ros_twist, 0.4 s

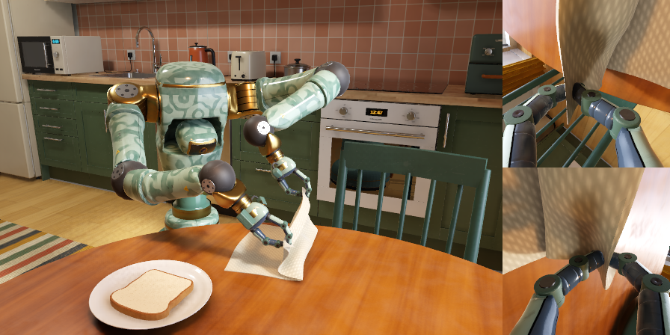R 573 74 58, 41 60 -69, 39 57 72, 0, tips 0 7 94, 0 13 95. L 430 176 90, 33 47 -82, -46 -68 -58, 0, tips 0 -6 94, 0 -11 95. Camera 1219 -195 417, -91 29 -29, 31 95 0

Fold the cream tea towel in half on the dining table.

right_twist: {linear: {x: 0.003, y: 0.004, z: 0.006}, angular: {x: 0.00, y: 0.00, z: 0.00}}
right_gripper: {position: 0.000}
right_thumb: {thumb_x: 0.000, thumb_y: 0.000, thumb_z: 0.000}
right_index: {index_x: 0.000, index_y: 0.000, index_z: 0.000}
left_twist: {linear: {x: 0.050, y: 0.065, z: 0.003}, angular: {x: -0.15, y: 0.08, z: 0.00}}
left_gripper: {position: 0.000}
left_thumb: {thumb_x: 0.000, thumb_y: 0.000, thumb_z: 0.000}
left_index: {index_x: 0.000, index_y: 0.000, index_z: 0.000}
